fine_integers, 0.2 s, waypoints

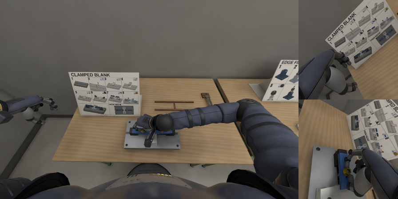R 351 32 80, -1 2 -100, 55 83 2, 2, tips 7 34 106, 29 59 108, 7 44 71, -10 41 64, -22 40 58. L 351 429 272, 0 0 -100, -98 18 0, 49, tips 15 -15 124, 24 -78 125, 6 -79 125, -10 -40 66, -21 -39 60. Base. Camera 124 -1 681, 59 -1 -80, -1 -100 0
35081,3168,8032,-9005,-29941,-315,199,671,3448,10650,2857,5916,10779,661,4378,7110,-963,4080,6384,-2175,4014,5768,35087,42944,27241,20160,-24086,63,4884,1492,-1455,12440,2350,-7816,12542,642,-7861,12509,-970,-4042,6613,-2138,-3882,5950,0,0,0

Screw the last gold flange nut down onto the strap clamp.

35075,3148,7980,-9004,-29935,-310,0,1269,3696,10547,2408,5564,10576,661,4380,7037,-965,4080,6313,-2159,4015,5773,35095,42951,27229,20119,-24102,61,4907,1497,-1463,12441,2343,-7814,12533,637,-7841,12504,-974,-4056,6559,-2116,-3863,5968,0,1,-1
